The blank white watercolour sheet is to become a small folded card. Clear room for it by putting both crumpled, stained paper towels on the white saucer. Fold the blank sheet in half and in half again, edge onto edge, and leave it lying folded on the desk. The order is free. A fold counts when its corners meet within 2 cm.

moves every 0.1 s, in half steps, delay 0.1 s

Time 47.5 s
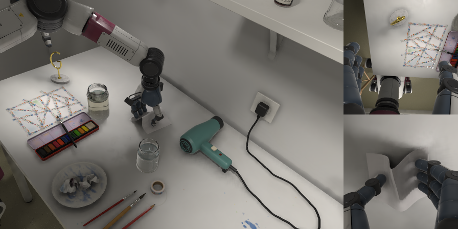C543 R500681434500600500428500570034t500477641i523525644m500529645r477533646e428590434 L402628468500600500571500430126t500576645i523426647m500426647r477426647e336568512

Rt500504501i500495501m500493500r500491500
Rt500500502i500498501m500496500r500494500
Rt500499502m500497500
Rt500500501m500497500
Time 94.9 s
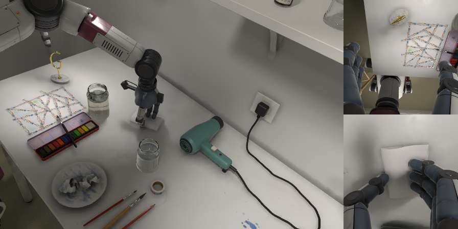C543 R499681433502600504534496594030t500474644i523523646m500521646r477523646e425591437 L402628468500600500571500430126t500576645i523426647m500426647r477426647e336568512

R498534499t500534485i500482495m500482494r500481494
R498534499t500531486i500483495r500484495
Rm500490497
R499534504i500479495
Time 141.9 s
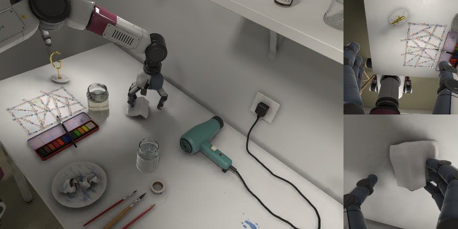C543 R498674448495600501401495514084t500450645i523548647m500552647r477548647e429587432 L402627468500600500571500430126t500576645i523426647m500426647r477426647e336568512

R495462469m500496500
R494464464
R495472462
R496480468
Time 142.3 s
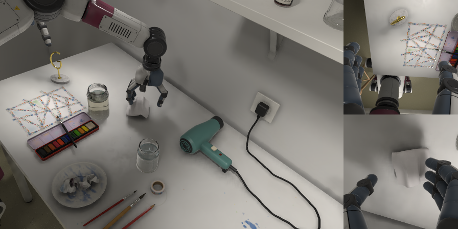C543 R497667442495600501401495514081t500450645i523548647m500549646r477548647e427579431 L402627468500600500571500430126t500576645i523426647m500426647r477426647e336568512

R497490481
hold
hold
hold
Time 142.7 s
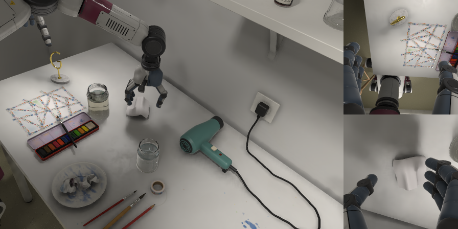C543 R497665438495600500401495514081t500450645i523548647m500548647r477548647e426578430 L402627468500600500571500430126t500576645i523426647m500426647r477426647e336568512

R519500504500492490500t500504500i500496500m500495500r500496500
R537502506498486482500
R536510508497486483500t500502500i500499500m500498500r500499500
R527520507498490489500t500513499i500493500m500494500r500494500
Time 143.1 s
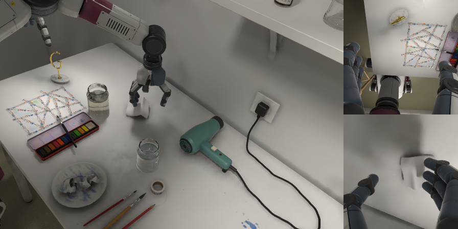C543 R502666439504600499400504506074t500453645i523545647m500545646r477545647e426579431 L402627468500600500571500430126t500576645i523426647m500426647r477426647e336568512

R515526506500494493500t500501500i500498500m500498500r500498500
R505528506t500513499i500492500m500492500r500491500
R503524507t500496500i500502500m500502500r500501500
R504524508r500503500
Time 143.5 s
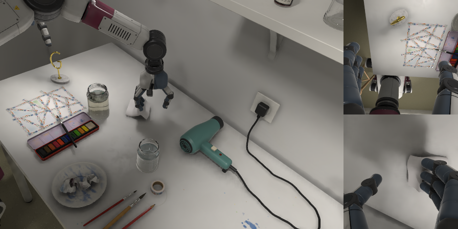C543 R505671441507600500400507504061t500461645i523540647m500540647r477540647e428583432 L402627468500600500571500430126t500576645i523426647m500426647r477426647e336568512

R505522506
R504520508r500504500
R504518508r500503500
R505520506r500501500
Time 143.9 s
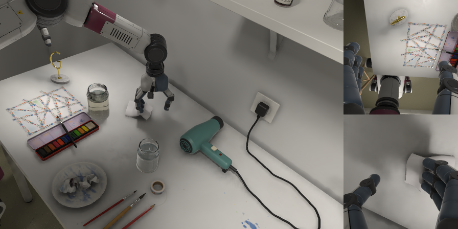C543 R506674442507600499400507504071t500455645i523544647m500544646r477545647e429586432 L402627468500600500571500430126t500576645i523426647m500426647r477426647e336568512

R505516503
Rr500499500
R500508500
Rm500499501
hold
R500510500
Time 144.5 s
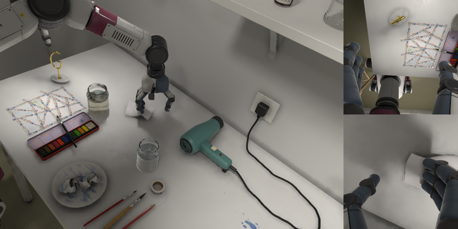C543 R506675443506600500400506504072t500455645i523544647m500544646r477544647e430587431 L402627468500600500571500430126t500576645i523426647m500426647r477426647e336568512

R500516503m500499502e501502498
R502522504
R502524504
R502526504
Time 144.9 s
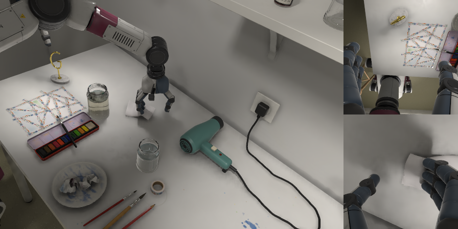C543 R506677443506600500400506503072t500455645i523544647m500544646r477544647e431588431 L402627467500600500571500430126t500576645i523426647m500426647r477426647e336568512

R502526504
R503526502501502496500
R503526502
R502526504
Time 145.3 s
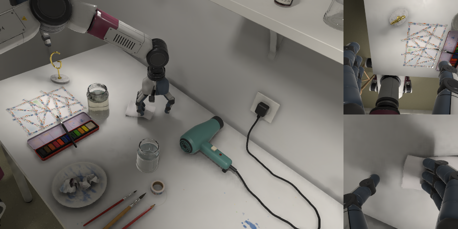C543 R506679443506600500400506504071t500455645i523544647m500544646r477544647e431590431 L402627467500600500571500430126t500576645i523426647m500426647r477426647e336568512

hold
hold
hold
R502516501m500501502
hold
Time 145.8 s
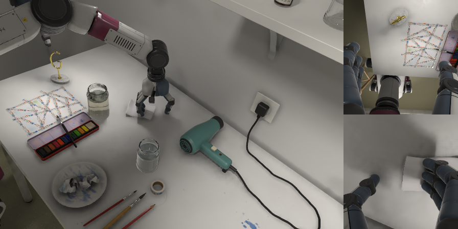C543 R506679443505600500400505504071t500455645i523544647m500543646r477544647e432591431 L402627468500600500571500430126t500576645i523426647m500426647r477426647e336568512

R502522501
R503526502
R503528502
R502528501
R502532501r500499500
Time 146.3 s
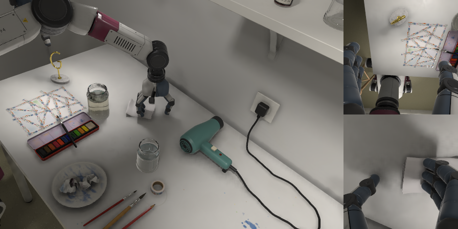C543 R506680444505600500400505504072t500455645i523544646m500544647r477544647e432591430 L402627467500600500571500430126t500576645i523426647m500426647r477426647e336568512

hold
R503532502m500501502
hold
hold
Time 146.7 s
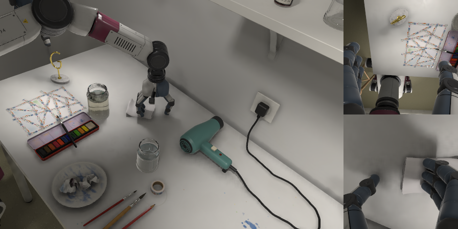C543 R506680444504600500400504504071t500455645i523544646m500544646r477544646e432592430 L402627467500600500571500430126t500576645i523426647m500426647r477426647e336568512

R503510500500502497500t500494500i500507501m500508501r500506500
R503510500499506494500i500509501m500510501r500507500
R501506498501508491500i500510501m500511501r500508500
R496496499502508494500m500509501r500506500
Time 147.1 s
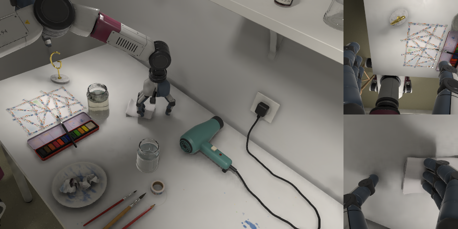C543 R507680443505600499400505506081t500450645i523549647m500549647r477550647e432591431 L402627468500600500571500430126t500576645i523426647m500426647r477426647e336568512

R498490496i500506500m500507500
R499484494i500502500r500499500
R494472491i500498499
R490464486500502497500i500496500m500501500r500497500
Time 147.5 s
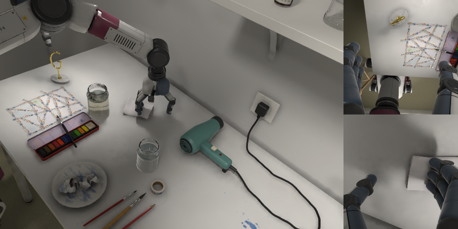C543 R506676442505600500401505509088t500449645i523554647m500555647r477552647e430587431 L402627468500600500571500430126t500576645i523426647m500426647r477426647e336568512

R482458480m500497499
R472458478i500498500m500495499
R458466480
R448476483
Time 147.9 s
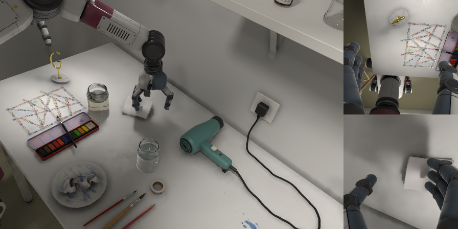C543 R502667438507600500401507509085t500449645i523550647m500552646r477550647e423577432 L402627468500600500571500430126t500576645i523426647m500426647r477426647e336568511

R452486488m500499500
R465492495e476474503
R481500499e488486499
R494502498e497498500
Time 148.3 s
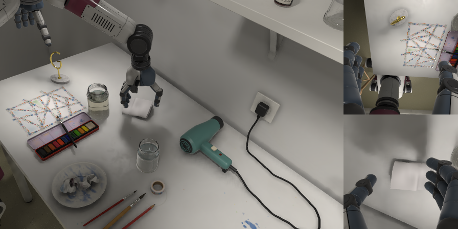C543 R493664436507600500401507509084t500449645i523550647m500550646r477550647e417571433 L402627468500600500571500430126t500576645i523426647m500426647r477426647e336568511

hold
hold
R500502500
R500502500503508502500t500508500i500492500m500491500r500491500
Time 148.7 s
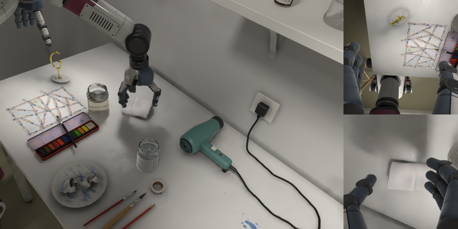C543 R493664436507600500401507509084t500449645i523550647m500550646r477550647e417571433 L402627468500600500571500430126t500576645i523426647m500426647r477426647e336568512

R500504503507520505500t500512500i500489500m500487500r500488500
R502504504511536508500i500488500m500487500r500488500
R503506507516550511500i500488500m500488500r500488500
R503506507520560514500t500505500i500489500m500490500r500489500
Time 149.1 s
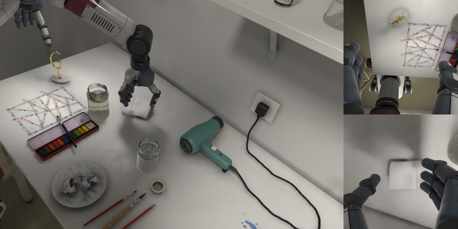C543 R493664437502600507406500533060t500459645i523538647m500537646r477537647e420572432 L402627468500600500571500430126t500576645i523426647m500426647r477426647e336568512

R503508507521564515500t500509500i500495500m500495500r500495500
R503506507521566515500t500506500i500495500m500496500r500496500
R503506507523568516500t500508499i500495499m500496499r500496499e518496481
R501506508523568516500t500503500i500498500m500498500r500498500
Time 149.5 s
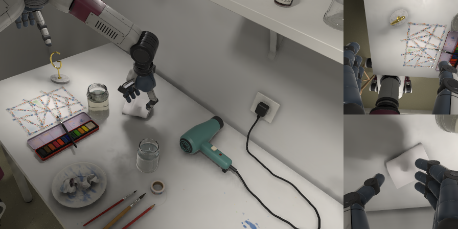C543 R493665439498598520428485568048t500465645i523531647m500531646r477531647e424572429 L402627468500600500571500430126t500576645i523426647m500426647r477426647e336568512

R501506508523568516500t500507499i500496500m500497500r500496500
R501508508521566515500t500518495i500491498m500491498r500491498
R500508507521566515500t500504500i500498500m500498500r500498500e503484485
R500508507521566515500t500497501i500503500m500502500r500503500
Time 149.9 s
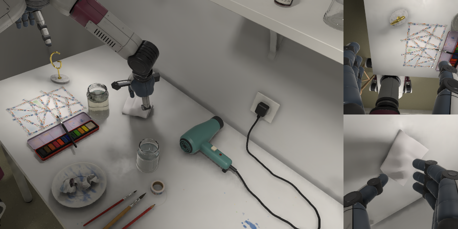C543 R494667441501593536471466589032t500475643i523524646m500525645r477525646e425570426 L402627468500600500571500430126t500576645i523426647m500426647r477426647e336568512

R501510508524568514500m500505501r500505501
R501518508522560513500
R501528506520544509500
R504532505511526505500
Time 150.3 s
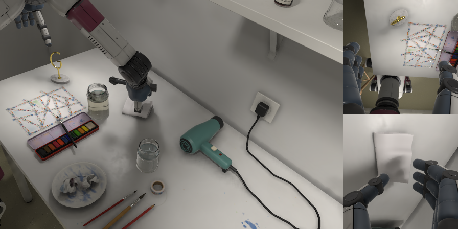C543 R494670443512586549519449584041t500470645i523529646m500529646r477529646e426569424 L402627468500600500571500430126t500576645i523426647m500426647r477426647e336568512

R503532507498512503500
R503530507481502506500
R503524510467498509500
R503524510458498512500
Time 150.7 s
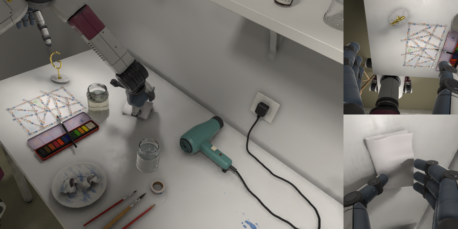C543 R495676444511590542525456586042t500470645i523529646m500529646r477529646e425575429 L402627468500600500571500430126t500576645i523426647m500426647r477426647e336568512

R504520512449500513500
R502518511449500513500
R501518508458500512500
R501516506471500509500
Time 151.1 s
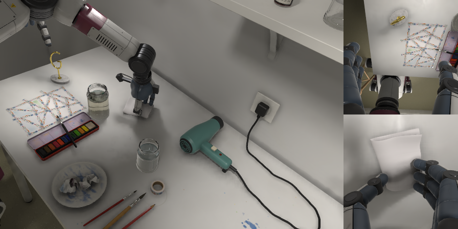C543 R495680446501600506527494596042t500470645i523529646m500529646r477529646e422589438 L402627468500600500571500430126t500576645i523426647m500426647r477426647e336568511

R502510501486500502500
Rm500500501
R498506499500500500500t500498501
hold
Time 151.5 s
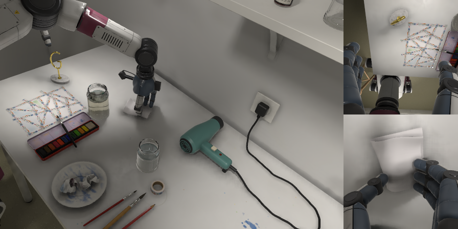C543 R495680446500600500528500596043t500469645i523530646m500529647r477529646e422592439 L402627468500600500572500430126t500576645i523426647m500426647r477426647e336568512

R500508500i500499501
R500512497
R499518494
R498522496
R498526496i500499500
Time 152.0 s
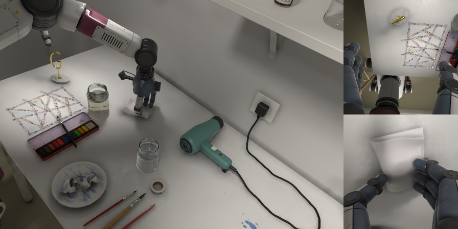C543 R495681446501600500527500596043t500469645i523530647m500530647r477529646e422592439 L402627468500600500571500430126t500576645i523426647m500426647r477426647e336568512

R500528497m500499500
R500530497
Rr500501501
hold
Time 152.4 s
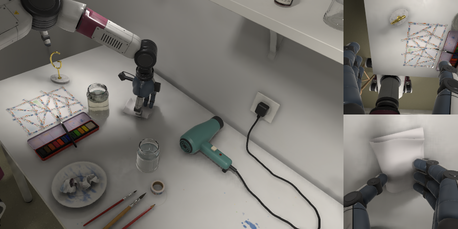C543 R495681446501600501527499596043t500468645i523529646m500529646r477529646e422592439 L402627468500600500571500430126t500576645i523426647m500426647r477426647e336568512

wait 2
R499528494499500502500t500505500i500495500m500496500r500496500
R497528493503500502500
R497528490504500501500t500501500i500499500
R497528490i500500501m500500501r500495500
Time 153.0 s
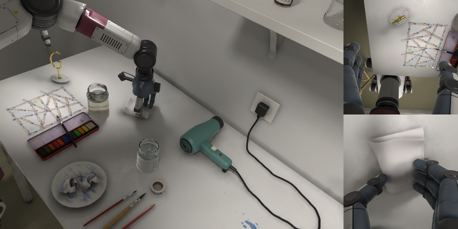C543 R495681445501600503527496596042t500469645i523530646m500530646r477528646e422591439 L402627468500600500571500430126t500576645i523426647m500426647r477426647e336568512

R497528490t500499500
R497530490t500504500i500497500m500497500r500497500
R496530488t500516496i500490498m500490498r500490498
R496530488t500527490i500483496m500483496r500483495
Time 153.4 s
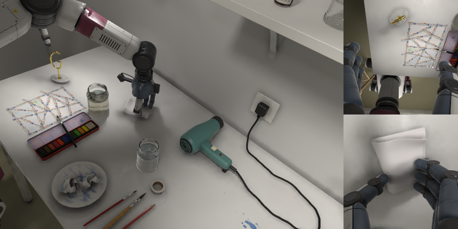C543 R495681445502600505527495596042t500472644i523532647m500532647r477530647e422590439 L402627468500600500571500430126t500576645i523426647m500426647r477426647e336568512

Rt500530488i500480495m500480495r500480494
R497528493
Rt500527489i500478496m500486497r500487497
Rm500486497
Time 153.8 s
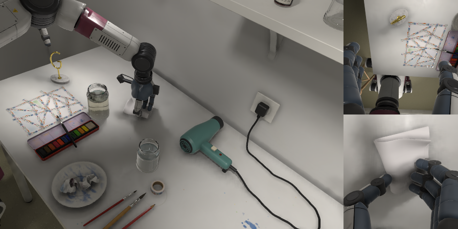C543 R495682444502600505528495596029t500477642i523533646m500524645r477517643e422590439 L402627467500600500571500430126t500576645i523426647m500426647r477426647e336568512

Ri500477495
Rt500527489m500485496r500492498
R498528499499500509500
R500528497501500516500
R501530498500498517500i500477495
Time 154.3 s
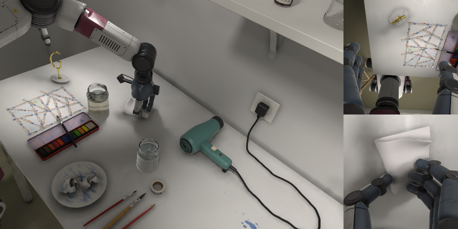C543 R495681443499600506528495596028t500478643i523532646m500524645r477516644e424591437 L402627467500600500571500430126t500576645i523426647m500426647r477426647e336568512

R498530499500498514500t500527488r500492498
R497530500500500510500i500483496m500484496r500491498
R497530500500500507500i500484496
hold
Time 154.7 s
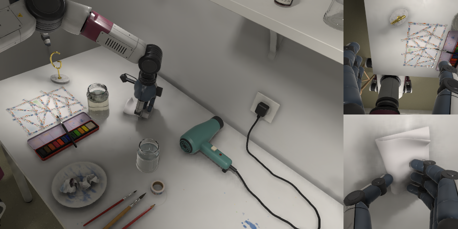C543 R495681443493600507528495596028t500478643i523525646m500524646r477516643e427592435 L402627467500600500571500430126t500576645i523426647m500426647r477426647e336568512

hold
R497530498
hold
R496528495t500527488i500484495
R496528492
R494528491t500527488r500490498
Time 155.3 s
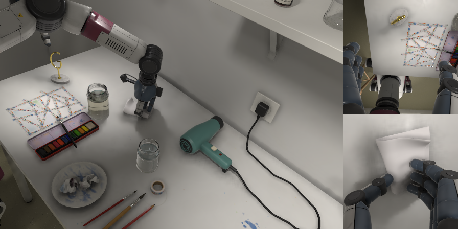C543 R495681443493599507528495596027t500479643i523525646m500524646r477517643e427591435 L402627468500600500571500430126t500576645i523426647m500426647r477426647e336568512

R494528491i500483495m500483495
R494530491
R494530491t500526488
Rr500489498
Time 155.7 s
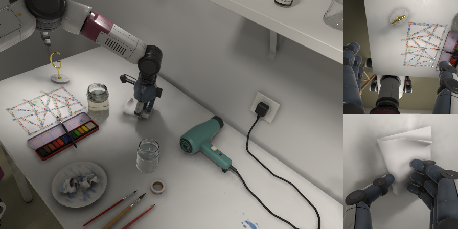C543 R495681442493599508528495596026t500481642i523526647m500525646r477517643e427591435 L402627468500600500571500430126t500576645i523426647m500426647r477426647e336568512

hold
Ri500481494
Rm500482495r500488497
hold
R495528494r500489498
R495518494t500513495i500490498m500491498r500498501
R496510495t500490502i500507500m500508500r500515503
R497504498497500505500t500473503i500518500m500520501r500527503
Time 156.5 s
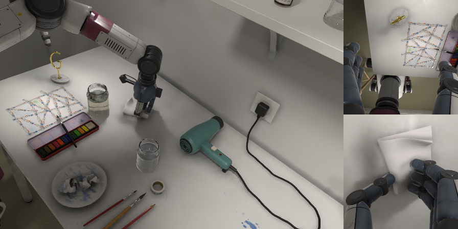C543 R494681442492599507528495596030t500480643i523529647m500528646r477521645e426590435 L402627468500600500571500430126t500576645i523426647m500426647r477426647e336568512

R497502498496500502500t500469502i500521499m500522500r500529502
R498498499494500501500i500520499m500520499r500528500
R500494500496498499500t500488500i500514499m500514499r500521499
R499488502496498499500i500509499m500509499r500514499
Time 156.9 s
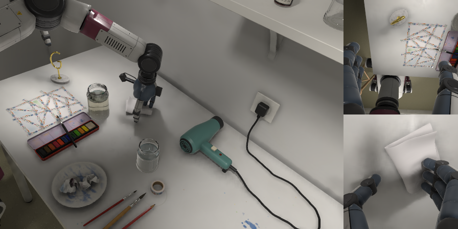C543 R494679441493600505528498596078t500453645i523549646m500549646r477550646e425590436 L402627468500600500571500430126t500576645i523426647m500426647r477426647e336568511

R497480500495500497500t500499500
R494472501493500495500i500499500m500497500r500502500
R492468501493500495500i500495501m500494501r500493501
R486464502494500498500i500494501m500493501r500490501
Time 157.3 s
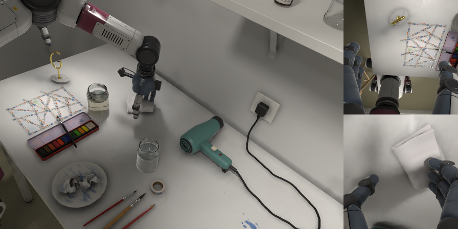C543 R493673442496600501528500596080t500453645i523551646m500551646r477555646e421587438 L402627468500600500571500430126t500576645i523426647m500426647r477426647e336568511

R484464501494500498500
R487474501
R490482500
Ri500499500
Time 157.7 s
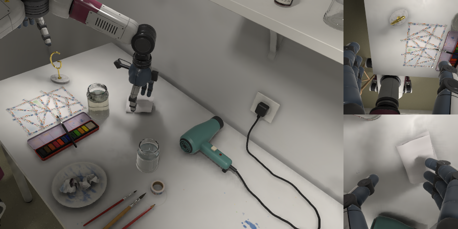C543 R490666442497600499528502596076t500452645i523547646m500547647r477547647e417583440 L402627468500600500571500430126t500576645i523426647m500426647r477426647e336568511

Rr500499500
hold
R500502500
R500502500
R506504492496492499500
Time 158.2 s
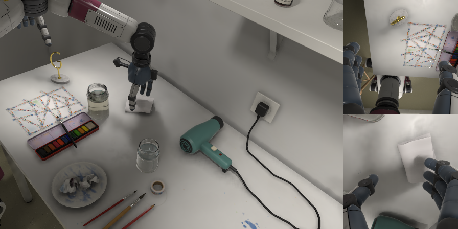C543 R490666442497600498528502596076t500452645i523546646m500546647r477547647e416583440 L402627468500600500571500430126t500576645i523426647m500426647r477426647e336568511

R516508477488478499500
R523514467486468500500
R522522464486468500500
R518526471488476499500
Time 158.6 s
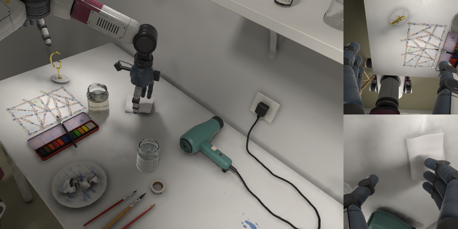C543 R494668436499599489509511599076t500452645i523546646m500546647r477546647e419586439 L402627468500600500571500430126t500576645i523426647m500426647r477426647e336568512

R509530480493488500500
R504530491
R501528496
R500524500e504506498
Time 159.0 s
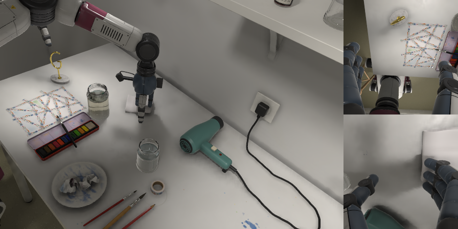C543 R496673433499599486504514599076t500452645i523546646m500546647r477546647e421589439 L402627468500600500571500430126t500576645i523426647m500426647r477426647e336568512

R499520502
R500518503
R499518502
R500520503
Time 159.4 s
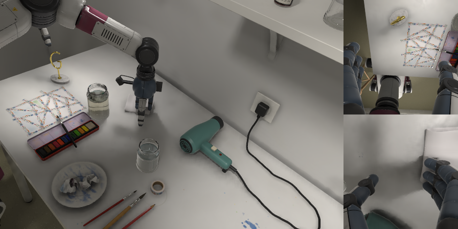C543 R496676433500599487504513599076t500452645i523546646m500546646r477547646e422590439 L402627468500600500571500430126t500576645i523426647m500426647r477426647e336568511

R499520502
R499518502r500498500
R500516500497500500500
Rm500502501
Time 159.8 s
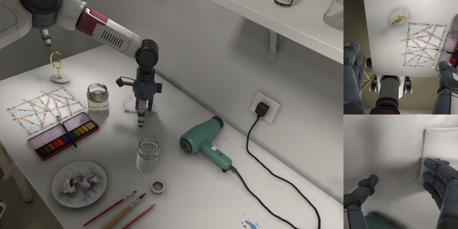C543 R496678434500599488504512599074t500452645i523545646m500544646r477547646e422591439 L402627468500600500571500430126t500576645i523426647m500426647r477426647e336568512

hold
Rm500503501r500498501
Ri500502501
R498516499m500504501r500497501
R498520499r500497500
R498522499
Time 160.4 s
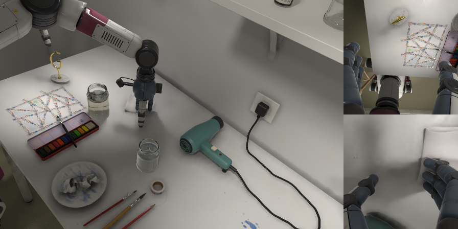C543 R496678434500599488504512599074t500452645i523545646m500544646r477547647e422591439 L402627468500600500571500430126t500576645i523426647m500426647r477426647e336568512

R498524499i500503501m500505501r500497500
R498526499
R498524496m500506501
R498524496
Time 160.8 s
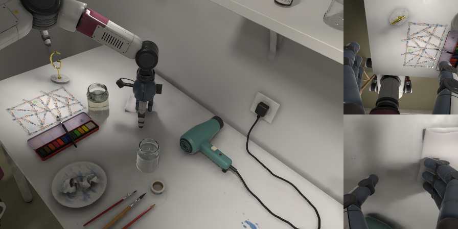C543 R496679434500599489504511599074t500452645i523545646m500544647r477547647e423591438 L402627468500600500571500430126t500576645i523426647m500426647r477426647e336568512

Rm500506500r500496500
Rm500506500
Rm500507500
Ri500503501
R497520498i500501500m500502500r500498500
R498508499t500506500i500497500m500497500r500496500
